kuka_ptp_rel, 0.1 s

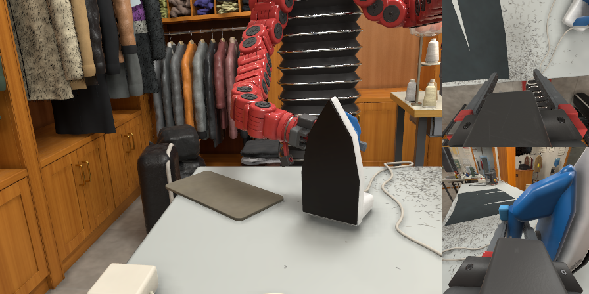R joints 26 18 -13 6 67 -22 -88, 764 44 928, 43 88 -19, 88 -46 -10, 33. L joints 56 32 -29 6 6 -40 6, 656 279 1028, 0 0 -100, 0 -100 0, 80. Torso joints 679. Camera 1569 -66 1179, -94 -21 -28, -20 98 -7

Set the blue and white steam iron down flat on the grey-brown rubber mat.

R: PTP_REL {A1 0.36, A2 -0.25, A3 -0.34, A4 0.58, A5 -1.38, A6 -0.22, A7 1.77}
R: GRIP(22.7)
L: PTP_REL {A1 0.17, A2 -0.03, A3 -0.11, A4 0.05, A5 -0.05, A6 -0.04, A7 0.04}
